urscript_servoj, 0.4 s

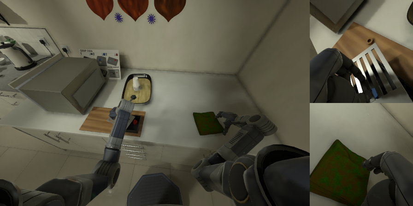R joints 28 15 29 106 21 -94 -45, 378 -451 140, 0 0 -100, 99 -11 0, 96, tips 15 -12 123, 21 104 125, 4 106 125, -13 107 122, -28 104 102. L joints -14 25 -3 80 -34 -93 69, 535 190 90, 1 0 -100, -54 -84 0, 9, tips 15 -31 124, 15 -64 125, 6 -45 62, -10 -43 56, -22 -42 51. Torso joints 658. Base. Head -6 49. Camera 110 -10 716, 65 -7 -76, -11 -99 0
servoj([0.4907, 0.2674, 0.5085, 1.8466, 0.3640, -1.6470, -0.7891]) # right
rq_move(0) # right
set_thumb([0.015, -0.012, 0.123]) # right
set_index([0.021, 0.104, 0.125]) # right
set_middle([0.004, 0.106, 0.125]) # right
set_ring([-0.013, 0.107, 0.122]) # right
set_little([-0.028, 0.104, 0.102]) # right
servoj([-0.2381, 0.4359, -0.0540, 1.4030, -0.5977, -1.6175, 1.1977]) # left
rq_move(232) # left
set_thumb([0.015, -0.031, 0.124]) # left
set_index([0.015, -0.064, 0.125]) # left
set_middle([0.006, -0.045, 0.062]) # left
set_ring([-0.010, -0.043, 0.056]) # left
set_little([-0.022, -0.042, 0.051]) # left
set_torso([0.658])
set_base([0.000, 0.000, 0.0000])
set_head([-0.1112, 0.8618])

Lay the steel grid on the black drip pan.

set_index([0.021, 0.105, 0.125]) # right
servoj([-0.4173, 0.5454, -0.0401, 1.2279, -0.6447, -1.8524, 1.6027]) # left
rq_move(255) # left
set_thumb([0.017, -0.052, 0.117]) # left
set_index([0.019, -0.042, 0.117]) # left
set_middle([0.006, -0.045, 0.063]) # left
set_ring([-0.010, -0.042, 0.056]) # left
set_little([-0.021, -0.041, 0.052]) # left
set_base([0.000, 0.000, 0.0002])
